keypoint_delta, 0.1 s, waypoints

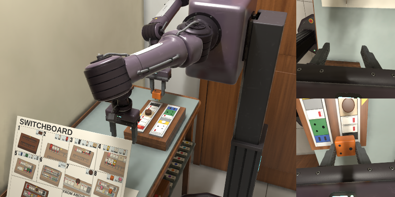R 36 783 1301, 0 100 0, -92 1 39, 41. L -93 755 938, 0 100 0, -92 0 39, 70. Base. Camera 935, -1 53 85, 100 1 0

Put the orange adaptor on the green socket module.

R544508453491501505509500498 L500500499500500502500500503 B500500500
